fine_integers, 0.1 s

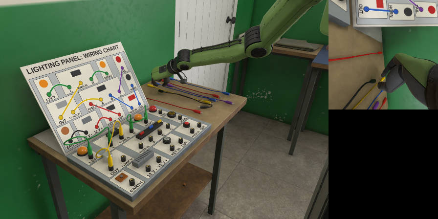R 491 -599 869, -1 -65 -76, 100 -3 1, 8, tips 15 31 124, 16 63 125, 6 44 74, -10 40 66. Camera 470 531 1332, 0 -88 -47, -100 -1 1
49092,-59872,86891,18417,17861,-6631,771,1530,3091,12387,1553,6348,12498,645,4377,7394,-1011,4015,6601

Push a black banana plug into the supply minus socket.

48678,-59389,87933,19939,17315,-6781,1049,1534,2853,12456,1550,6437,12554,638,4387,7412,-1010,4055,6577
